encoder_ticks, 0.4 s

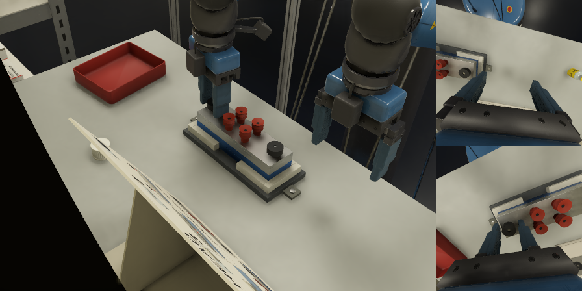R joints -22 6 97 1 -102 35, 441 -67 75, 0 1 -100, 22 98 1, 38. L joints -1 0 113 0 -114 1, 424 207 130, 0 0 -100, 0 100 0, 94. Torso joints 819. Base. Camera 920 455 608, -51 -54 -67, -73 68 1
1796,2111,3151,2054,885,2443,38,2031,2051,3337,2048,756,2065,94,819,0,0,2048

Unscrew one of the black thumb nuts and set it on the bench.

1796,2111,3153,2054,883,2444,30,2031,2051,3337,2048,756,2065,94,819,0,0,2048
